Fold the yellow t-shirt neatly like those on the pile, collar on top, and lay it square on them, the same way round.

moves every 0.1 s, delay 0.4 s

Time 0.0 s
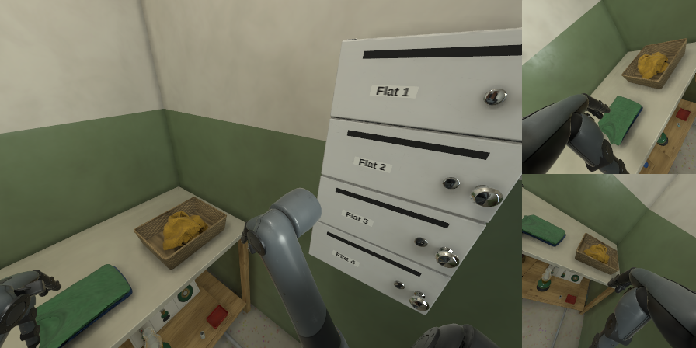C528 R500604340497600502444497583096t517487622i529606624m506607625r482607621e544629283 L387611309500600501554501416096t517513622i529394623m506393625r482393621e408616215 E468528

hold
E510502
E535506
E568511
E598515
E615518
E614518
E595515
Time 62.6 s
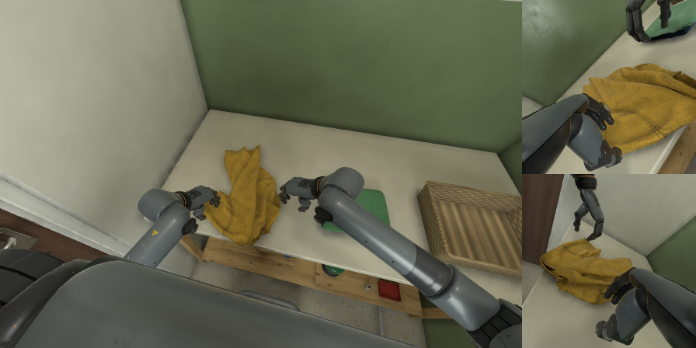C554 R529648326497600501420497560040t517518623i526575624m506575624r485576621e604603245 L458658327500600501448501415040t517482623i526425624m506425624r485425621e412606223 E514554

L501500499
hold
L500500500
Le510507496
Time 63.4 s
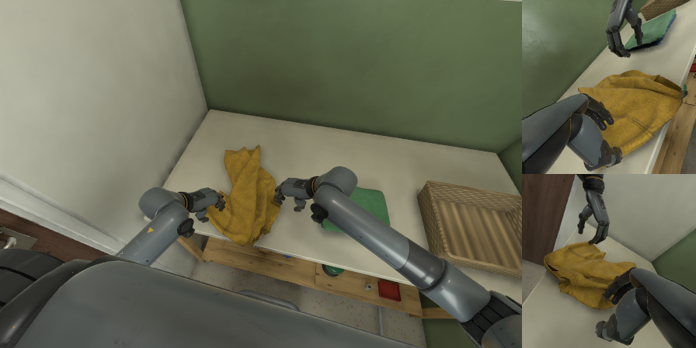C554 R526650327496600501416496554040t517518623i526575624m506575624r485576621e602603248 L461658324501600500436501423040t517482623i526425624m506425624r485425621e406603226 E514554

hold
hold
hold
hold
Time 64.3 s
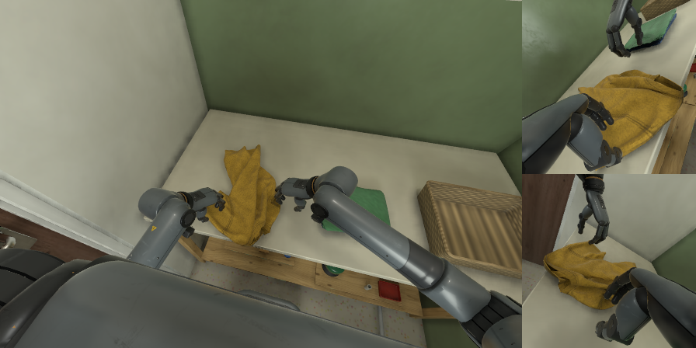C554 R526650327496600501416496554040t517518623i526575624m506575624r485576621e602603248 L461658324501600500436501423040t517482623i526425624m506425624r485425621e420610221 E514554

R491507503500494500500 L510500492500514500500
R490506502500494501500 L510499493500515500500
R490507502500494500500 L510499493500515500500
R490508502500494500500 L510501493499513500500
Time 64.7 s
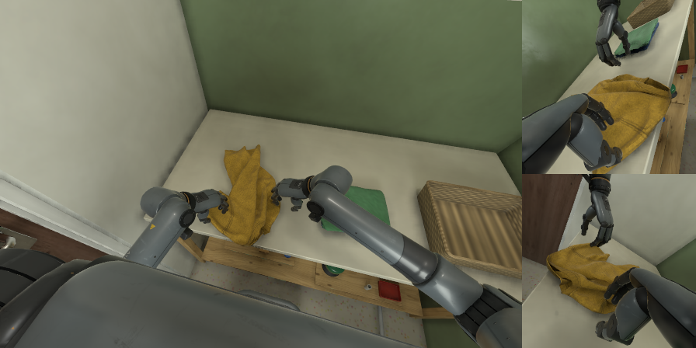C554 R523652327497600501412497548040t517518623i526575624m506575624r485576621e601603251 L464658322501600500426501433040t517482623i526425624m506425624r485425621e415609223 E514554

R493510502500496500500 L507506495499508500500
R497513501 L504511498
R497514500 L504513499500500499500
R498513500 L503512499
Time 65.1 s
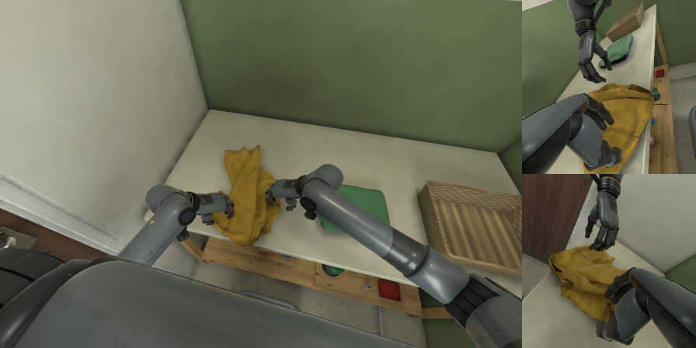C554 R519655329497600500408497540040t517518623i526575624m506575624r485576621e598603256 L469658319500600501413501451040t517482623i526425624m506425624r485425621e410607228 E514554

R499508500 L501508500
hold
hold
hold
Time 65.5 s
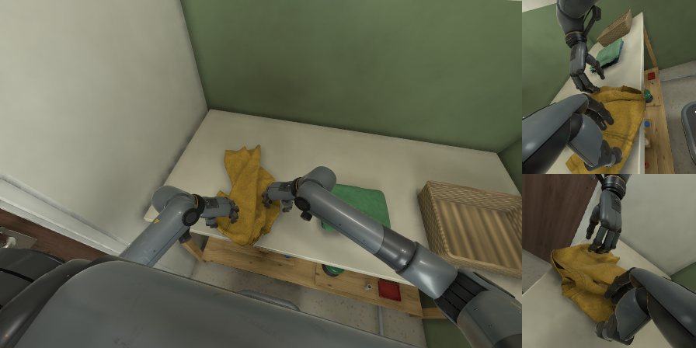C554 R517659329497600500407497537040t517518623i526575624m506575624r485576621e595604257 L471662318500600500409500458040t517482623i526425624m506425624r485425621e410608229 E514554

R501503500 L500503498
R502507501 L500507497
R502509501 L499509497
R502509501 L499509497
R502509501 L499508497
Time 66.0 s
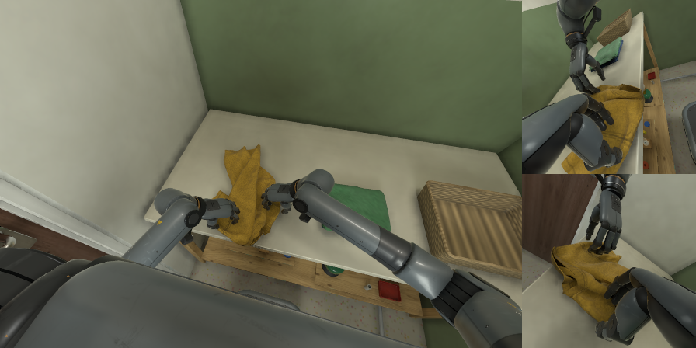C554 R516662329497600500407497537040t517518623i526575624m506575624r485576621e595605257 L472664318501600500409501458040t517482623i526425624m506425624r485425621e410608229 E514554

R502508501 L499507497e504501496
R501505500 L500505498
Rm500500501
hold
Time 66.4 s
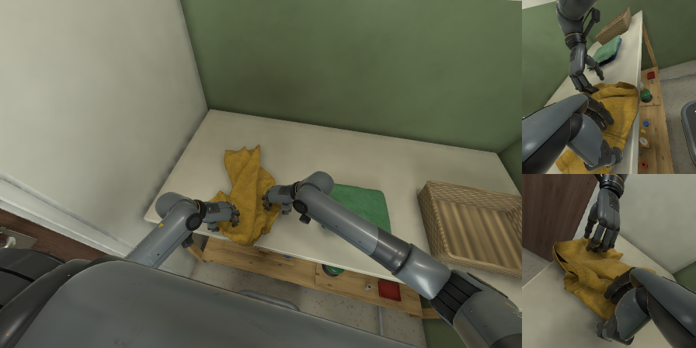C554 R517666330497600500407497537040t517518623i526575624m506575624r485576621e594605257 L472668316501600500409501458040t517482623i526425624m506425624r485425621e411608228 E514554

hold
Ri500501501 L499502500
Rt500503500i500498501m500498501r500497500 Lt500497500i500502500m500503500r500503500
Rt500505500i500496500m500496500r500495500 Lt500495500i500504500m500504500r500505500
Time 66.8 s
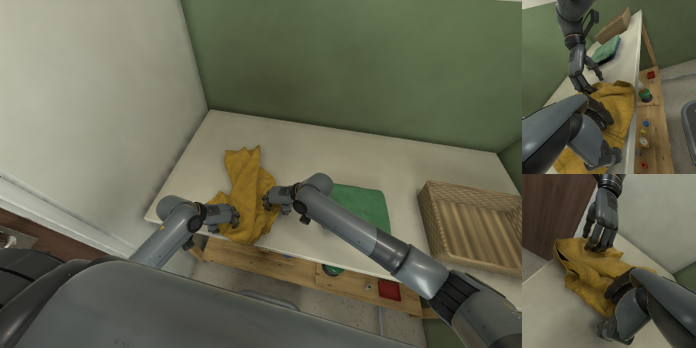C554 R517667330496600501407496537040t517518623i526574624m506575624r485575621e594605257 L472669316501600501409501458040t517482623i526425624m506425624r485425621e412608228 E514554

Ri499494500m500496500
Rt500504500i499494499m500495500r500495500 Lt500496500i500504500m500504500r500505500
Rt500504500i500495500r500495500 Lt500496500i500504500m500504500r500505500
Ri499495500m500496501r500495500 Lm500504500r500505500
Rt500504500i500496500m500496501r500495500 Lt500496500i500504500m500504500r500505500
Rt500504500i499495500m500496501r500495500 Lt500496500i500504500m500504500r500505500
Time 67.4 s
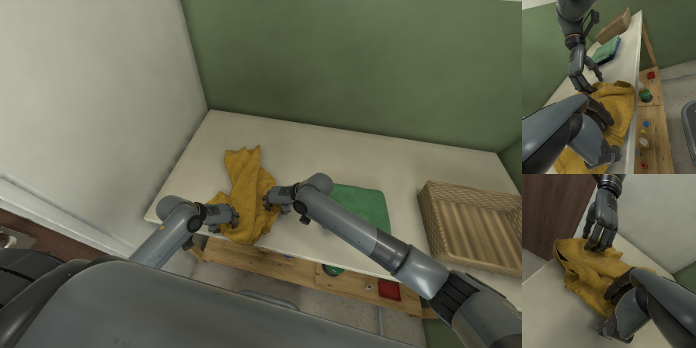C554 R517667330496600501407496537033t517522623i526572625m506572624r485571621e594605257 L472669316502600500409502458033t517478623i526428624m506429624r485429621e412608228 E514554

Rt500504500i499494500m500495500r500495500 Li500504500m500504500r500505500
Rt500504500m500495500r500495500 Lt500496500i500504500m500504500r500505500
Rt500504500i499494500m500495500r500495500 Lt500496500i500504500m500504500r500505500
Rt500504500i499494499m500496500r500495500 Lt500496500i500504500m500504500r500505500
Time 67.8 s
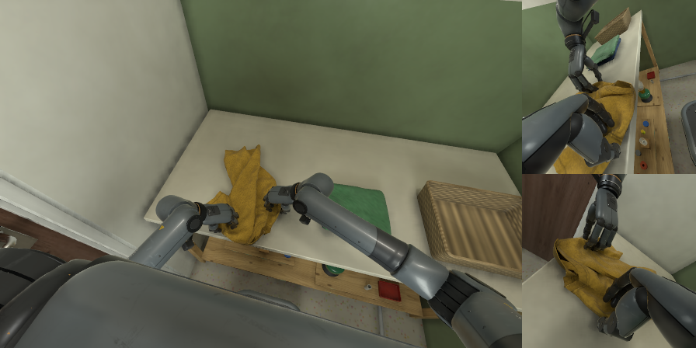C554 R517667330496600501407496537026t517525623i525567625m506568624r486567621e594605257 L472669316502600500409502458027t517475623i526430624m506432624r486434621e412608228 E514554

Rt500504500i499494499m500496500r500495500 Lt500496500i500504500m500504500r500505500
Rt500504500i499494500m500496501r500495500 Lt500496500i500504500m500504500r500505500
Rt500505500m500496501r500495500 Lt500496500i500504500m500504500r500505500
R502499500t500505500i500495500m500496501r500495500 L499497501t500495500i500505500m500504500r500505500
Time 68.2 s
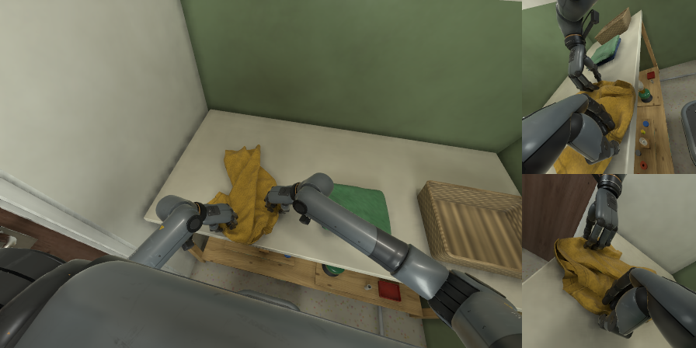C554 R517667330496600501407496537015t517530624i525561625m506561624r486560621e594605257 L472669316502600500409502458018t517470624i525435624m506437624r486441621e412608228 E514554

R503492499t500505500i499493499m500495500r500494500 L500490502t500495500i500505500m500504500r500505500
R502486500t500505500i499493499m500495500r501494500 L501484503t500495500i500505500m500505500r500505500
R501483500t500506500m500494500 L500482502t500495500i500505500m500505500
R502481501500501500500t500506499i500497499m500496499 L499482504500498500500t500495500i499505500m500505500
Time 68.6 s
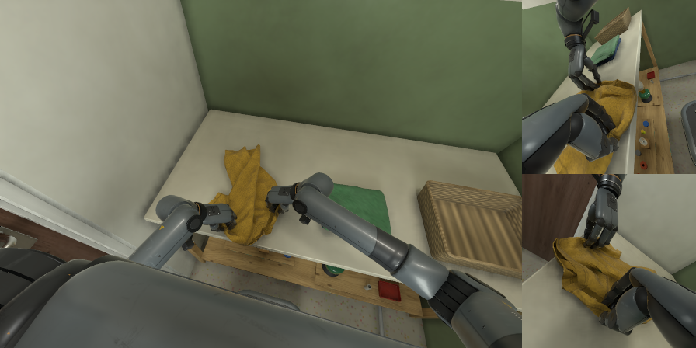C554 R517667330496600501407496537005t517534624i524555625m506556624r487555621e594605257 L472669316502600500409502458009t517466624i525439625m506442624r487446621e412608228 E514554

R506481504500503500500t502516494i499490496m500495497 L499482508500496500500t500493500i499506500m500506500
R508481507500504500500t504527489i499483493m500492495 L500482511500495500500t500492499i499507499m500506499
R509482507500504500500t505533485i498480491m500490495 L501482511500495500500t500493498i500505499m500503499
R510482506500503500500m500490495 L501482510500495500500t502480493i499512495m500507496
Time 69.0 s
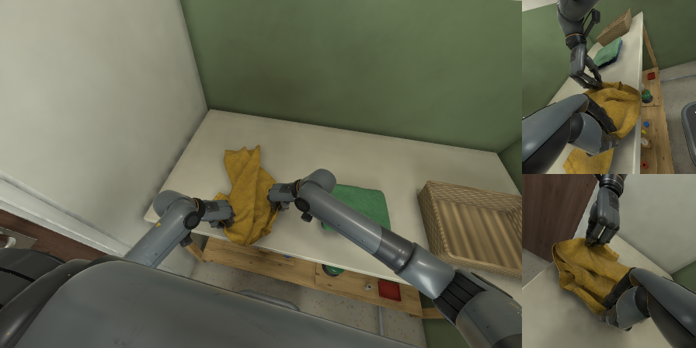C554 R518663330497600500407497537000t516536625i524552625m506553625r487549621e595604257 L471664316501600500409501458001t517462624i524443625m506446625r487452621e410607228 E514554

R510482506500503500500 L500482510500495500500t503469488i499517493m500510495
R506488504500503500500 L499488507500496500500t505463484i498520491m500512494
hold
Lt505463484
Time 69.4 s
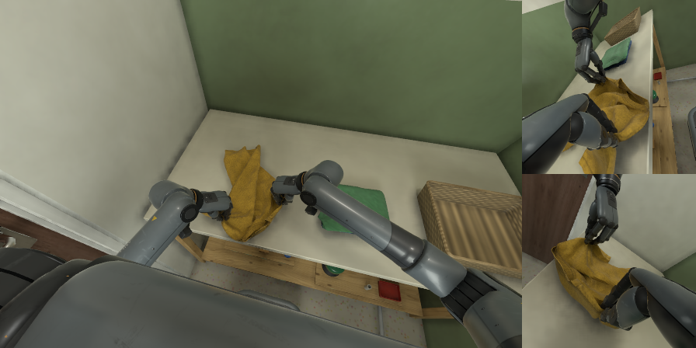C554 R521654332497600501409497542000t516538624i524550625m506551625r487548621e598602257 L471655321501600500413501452000t517462626i524446626m506448626r487453621e411608230 E514554

R500500500 L500500500
hold
hold
hold
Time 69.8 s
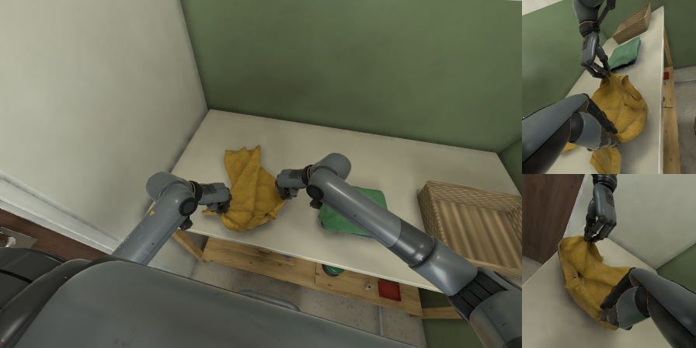C554 R523648334497600501411497545000t515538624i524550625m506551625r487548621e600601257 L471650324501600500415501447000t516461625i524447626m506449626r487453621e411609232 E514554

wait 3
R507485511502502503500 L504485509502498498500e506505505
R513471521504504505500 L508470519504495495500
R515466525504505506500 L509465523505494494500
R515467524504505507500 L508467523505495495500
R515466524504505507500 L508466523505495494500
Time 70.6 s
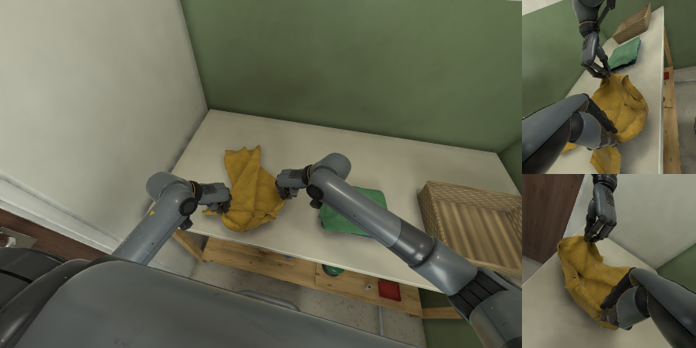C554 R524648334496600501411496545000t515538624i524550625m506551625r487548621e600601257 L471650324501600500416501446000t516461625i524447626m506449626r487453621e411609232 E514554

R514465524504505506500 L509465522505494494500
R515465525505505506500 L509464522505494494500
R515466526505505506500 L509466521505494494500e512507520
R515467526504505506500 L509467522505494494500
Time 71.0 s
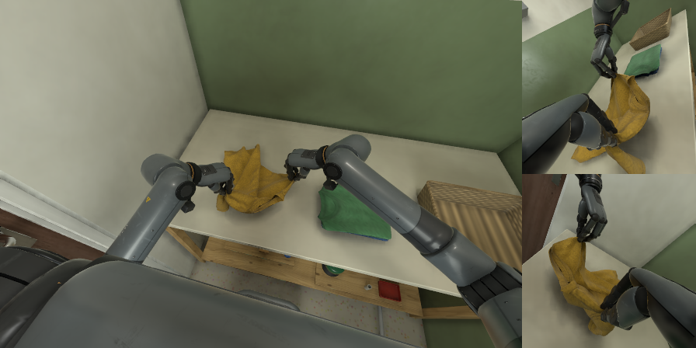C554 R529635344488599507415486550000t515538624i524550625m506551625r487548621e603597259 L474636333508599507420511441000t516461625i524446626m506448626r487453621e414613238 E514554

R515468526504505506500 L509467523505494494500
R514468526505505506500 L509467522505495494500
R513466524505505506500 L509466520505495494500
R512463518505504506500 L509464515506496494500
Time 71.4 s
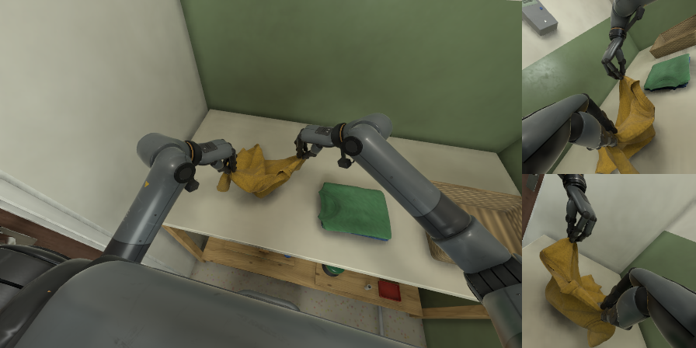C554 R535620355480597515421475555000t515538624i524550625m506551625r487548621e605593262 L479621343516597516427523435000t516460625i524446626m506448626r487453621e419616247 E514554

R512460512506503506500 L509462509507497495500e511501519
R511460507507503506500 L507461506507497495500
R510459506506503506500 L507459506507497495500
R509459507506503505500 L508459506507497495500
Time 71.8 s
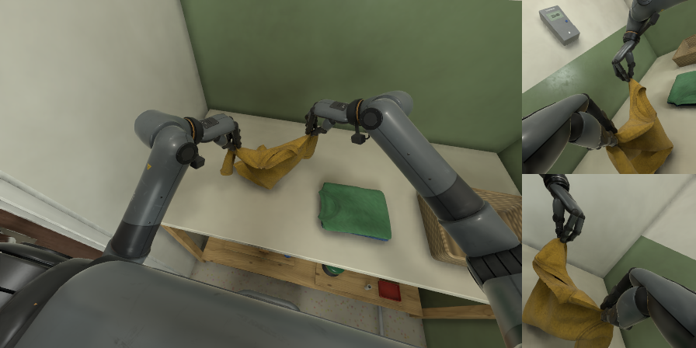C554 R541603368471593524429462559000t515538624i524550625m506551625r487548621e605589266 L483604354524594525436535431000t516460625i524446626m506448626r487453621e423617258 E514554

R508460509506504506500 L508460507506497495500
R509461509506504506500 L508461507506498494500
R510459508506503506500 L508461507507498494500
R510460507506503506500 L508461506507498495500e513493524
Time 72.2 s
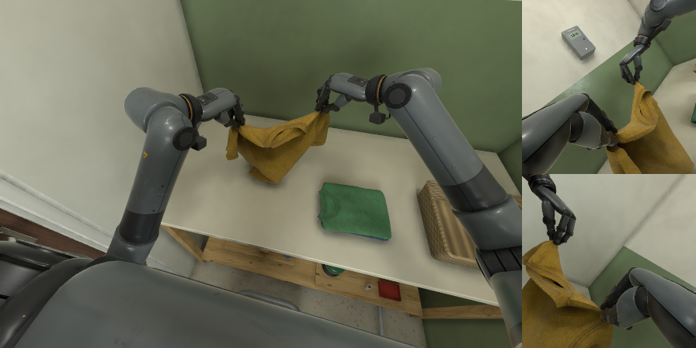C554 R545588371465588533434452558000t515538624i524550625m506551625r487548621e606586268 L486588358529589535441545433000t516460625i524446626m506448626r487453621e427617267 E514554

R510462507506503505500 L508461505506497495500
R511461508506503505500 L509461505507497495500
R511460509506503506500 L509461505507498495500
R510459509506504506500 L509460505507498494500
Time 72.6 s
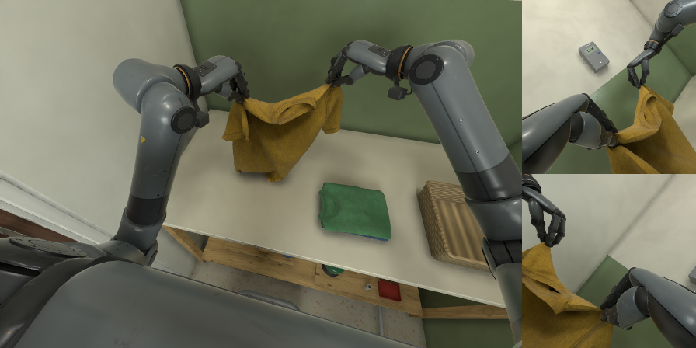C554 R549568376459580543443440557000t515538624i524550625m506551625r487548621e607583270 L490568361535582545449557436000t516460625i524446626m506448626r487453621e431615278 E514554

R509464508506503505500 L509463506506497495500
R506478505504502503500 L506477504504498497500
R502493502
R500499500
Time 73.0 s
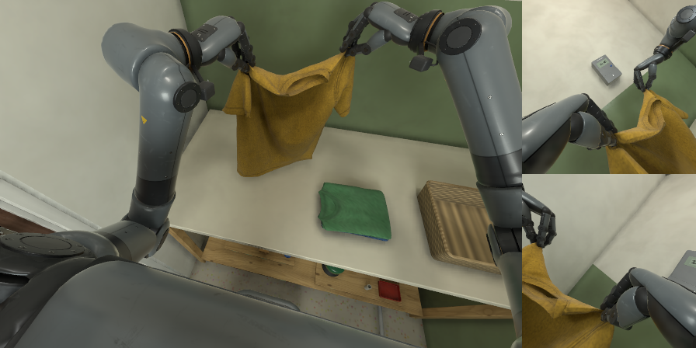C554 R554551380454572552451431553000t515538624i524550625m506551625r487548621e607579273 L494550364539574554456567440000t515460625i524446626m506448626r487453621e436610289 E514554

hold
hold
hold
hold
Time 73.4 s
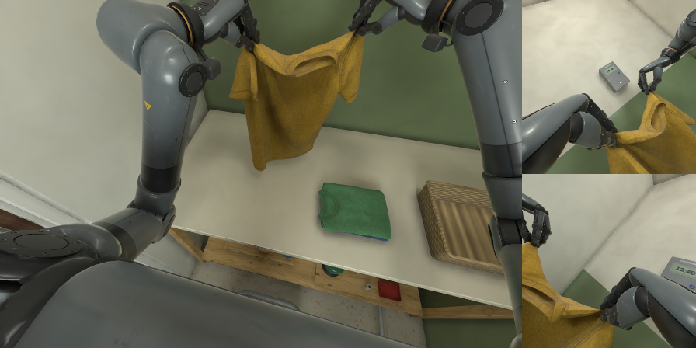C554 R555543382453568556455427552000t515538624i524549625m506551625r487548621e606576275 L496542366541570559460571443000t515460625i524446626m506448626r487453621e439607296 E514554

E497495
E484479
E470460
E464452
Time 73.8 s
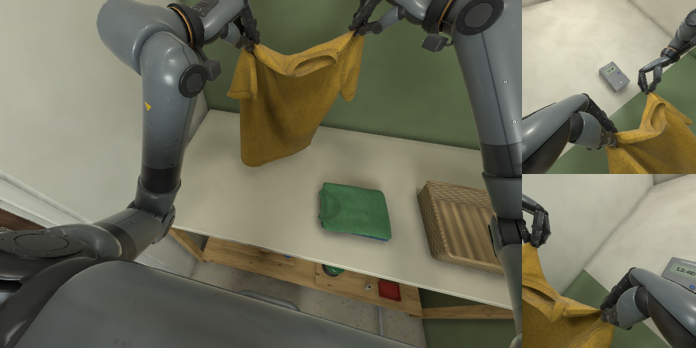C554 R555543382453568556455427552000t515538624i524549625m506551625r487548621e606576275 L496542366541570559460571443000t515460625i524446626m506448626r487453621e439607296 E514554

E473464
hold
hold
hold
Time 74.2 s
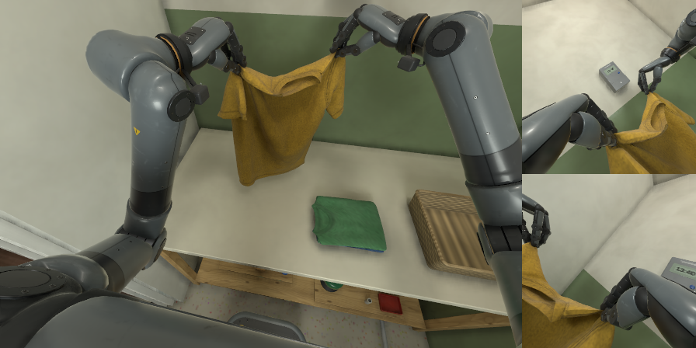C548 R544545384449568552451427548000t515538624i524549625m506551625r487548621e603578281 L486544363536570562464571440000t515460625i524446626m506448626r487453621e435609289 E510549

hold
hold
hold
hold
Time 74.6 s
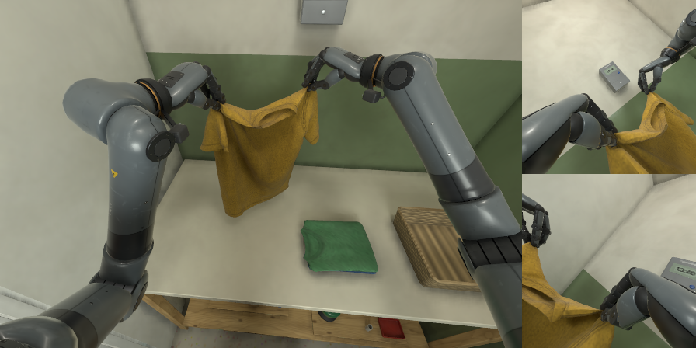C543 R533547385446568549448427544000t515538624i524549625m506551625r487548621e599580287 L477546361532570564469571437000t515460625i524446626m506448626r487453621e430610283 E506543

hold
hold
hold
hold
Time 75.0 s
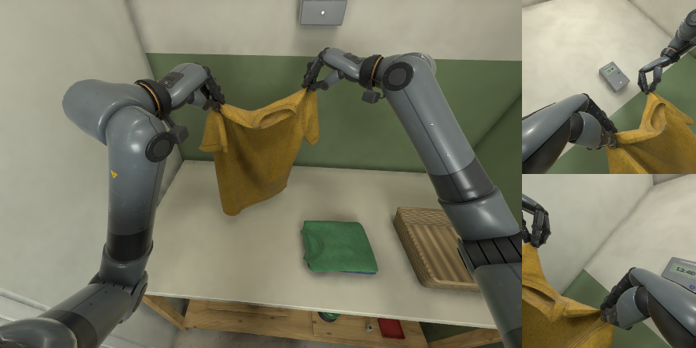C543 R533547385446568549448427544000t515538624i524549625m506551625r487548621e599580287 L477546361532570564469571437000t515460625i524446626m506448626r487453621e430611283 E506543

hold
hold
hold
hold
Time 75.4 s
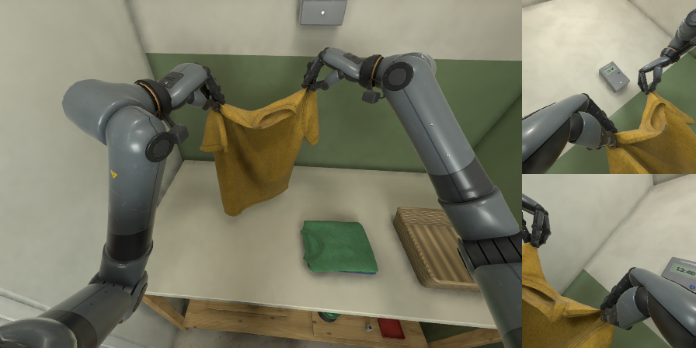C543 R533547385446568549448427544000t515538624i524549625m506551625r487548621e599580287 L477546361532570564469571437000t515460625i524446626m506448626r487453621e430611283 E506543

hold
R495501488499505500500 L491501498498501500500
R490503477497510499500 L483502497497501501500
R487503471497512498500 L480501495497501502500
R486503471498512498500 L480501494498501502500
R487504472497512498500 L480502495497501502500
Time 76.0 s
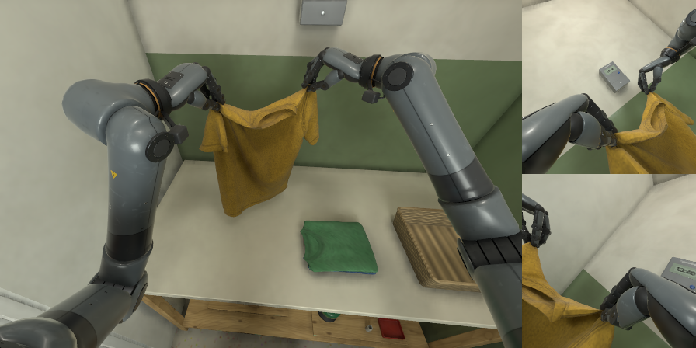C543 R533547385446568549448427545000t515538624i524549625m506551625r487548621e599580287 L476546361532570564468571437000t515460625i524446626m506448626r487453621e430611283 E506543

R488503473497512499500 L480503496497501501500
R488503473497512499500 L481503497497501501500
R488502473497512498500 L482503496497501502500e496499499
R488501473497512498500 L481503495497501502500
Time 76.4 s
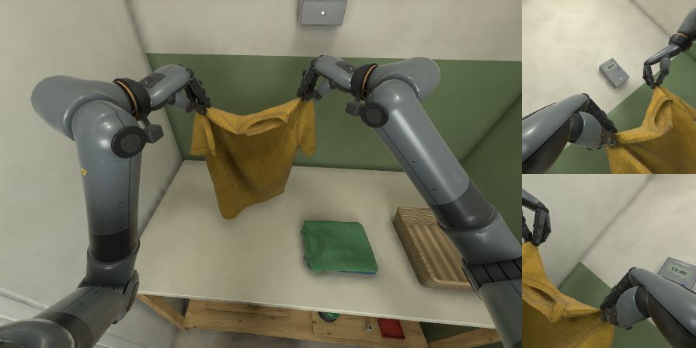C543 R527549373457572555456430557000t515538624i524550625m506551625r487548621e602585282 L468547359531574560466568435000t515460625i524446626m506448626r487453621e427610282 E506543

R488502473497512498500 L481503494497501502500
R488503473497512498500 L481503495497501502500
R488503474497512498500 L481504495497501501500
R488504474496511498500 L481504495497501501500
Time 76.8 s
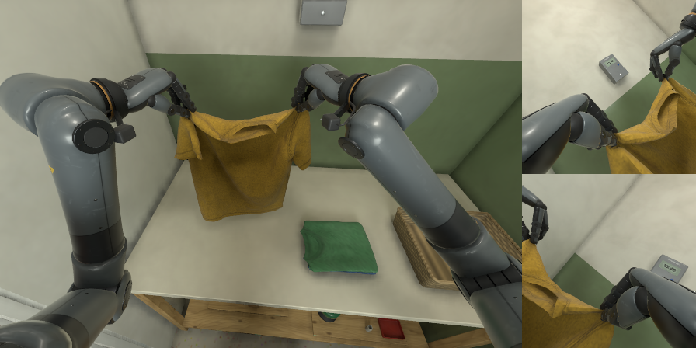C543 R522550361469575559466434567000t515538624i524550625m506551625r487548621e599589281 L459549357530577556463564432000t515460625i524446626m506448626r487453621e424610281 E506543

R488504475496510498500 L483503495497500502500
R493502484498507499500 L490501497
L497500499
hold
